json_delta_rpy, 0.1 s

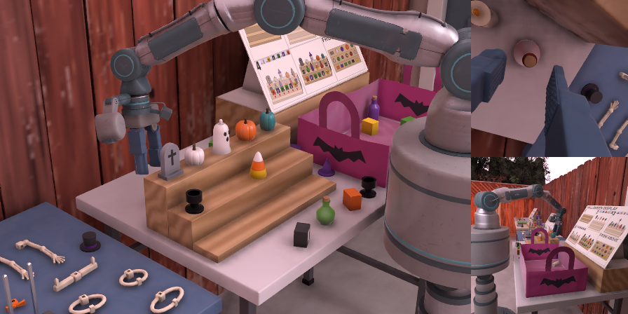R 660 340 103, -20 14 -97, -14 97 17, 47. Base. Camera -425 1415 861, 54 -72 -43, -80 -60 -1

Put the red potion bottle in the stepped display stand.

{"arm": {"position": {"x": -0.7, "y": 0.2, "z": -3.9}, "grip": 0.51}}
